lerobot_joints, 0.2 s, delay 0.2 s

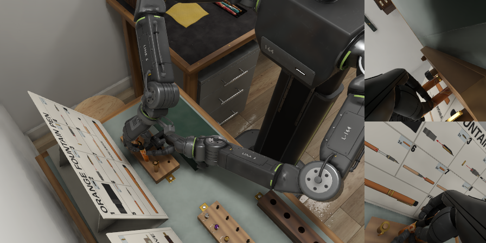R joints 108 23 -127 94 72 -62 102, 574 -109 110, -11 5 -99, 92 -38 -12, 14, tips 12 26 104, 19 52 105, 5 53 105, -8 33 50, -18 33 46. L joints 58 22 -96 91 -52 -25 31, 556 -102 69, 96 -26 -14, 26 97 0, 0, tips 13 -35 103, 14 -46 105, 6 -37 56, -9 -35 50, -18 -35 45. Torso joints 743. Base. Camera 791 344 917, -37 -45 -81, -78 63 0
{"right_j1.pos": 107.6, "right_j2.pos": 22.7, "right_j3.pos": -126.5, "right_j4.pos": 94.5, "right_j5.pos": 71.7, "right_j6.pos": -61.7, "right_j7.pos": 101.6, "right_grip.pos": 17, "right_thumb_x.pos": 12.3, "right_thumb_y.pos": 26.3, "right_thumb_z.pos": 103.7, "right_index_x.pos": 19.3, "right_index_y.pos": 52.0, "right_index_z.pos": 104.5, "right_middle_x.pos": 5.0, "right_middle_y.pos": 52.9, "right_middle_z.pos": 105.1, "right_ring_x.pos": -8.0, "right_ring_y.pos": 33.3, "right_ring_z.pos": 50.1, "right_little_x.pos": -18.0, "right_little_y.pos": 33.3, "right_little_z.pos": 45.5, "left_j1.pos": 57.7, "left_j2.pos": 21.5, "left_j3.pos": -95.9, "left_j4.pos": 90.6, "left_j5.pos": -52.4, "left_j6.pos": -24.6, "left_j7.pos": 30.5, "left_grip.pos": 0, "left_thumb_x.pos": 13.1, "left_thumb_y.pos": -34.7, "left_thumb_z.pos": 103.0, "left_index_x.pos": 13.7, "left_index_y.pos": -46.3, "left_index_z.pos": 105.2, "left_middle_x.pos": 5.6, "left_middle_y.pos": -37.4, "left_middle_z.pos": 56.2, "left_ring_x.pos": -8.8, "left_ring_y.pos": -35.1, "left_ring_z.pos": 50.0, "left_little_x.pos": -17.7, "left_little_y.pos": -34.5, "left_little_z.pos": 45.3, "t1.pos": 742.8, "forward.pos": 0.0, "left.pos": 0.0, "turn_left.pos": 0.0}

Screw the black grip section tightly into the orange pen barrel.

{"right_j1.pos": 101.8, "right_j2.pos": 37.3, "right_j3.pos": -119.4, "right_j4.pos": 92.8, "right_j5.pos": 90.7, "right_j6.pos": -34.0, "right_j7.pos": 23.9, "right_grip.pos": 26, "right_thumb_x.pos": 12.5, "right_thumb_y.pos": 22.2, "right_thumb_z.pos": 104.7, "right_index_x.pos": 20.1, "right_index_y.pos": 56.1, "right_index_z.pos": 105.6, "right_middle_x.pos": 5.0, "right_middle_y.pos": 56.8, "right_middle_z.pos": 105.1, "right_ring_x.pos": -8.0, "right_ring_y.pos": 33.3, "right_ring_z.pos": 53.1, "right_little_x.pos": -18.0, "right_little_y.pos": 33.3, "right_little_z.pos": 48.7, "left_j1.pos": 57.7, "left_j2.pos": 21.2, "left_j3.pos": -95.5, "left_j4.pos": 89.6, "left_j5.pos": -52.8, "left_j6.pos": -24.1, "left_j7.pos": 31.0, "left_grip.pos": 0, "left_thumb_x.pos": 13.8, "left_thumb_y.pos": -38.1, "left_thumb_z.pos": 102.2, "left_index_x.pos": 14.7, "left_index_y.pos": -40.7, "left_index_z.pos": 103.2, "left_middle_x.pos": 5.6, "left_middle_y.pos": -37.4, "left_middle_z.pos": 56.3, "left_ring_x.pos": -8.8, "left_ring_y.pos": -35.1, "left_ring_z.pos": 50.0, "left_little_x.pos": -17.4, "left_little_y.pos": -34.6, "left_little_z.pos": 45.4, "t1.pos": 742.5, "forward.pos": 0.0, "left.pos": 0.1, "turn_left.pos": 0.0}
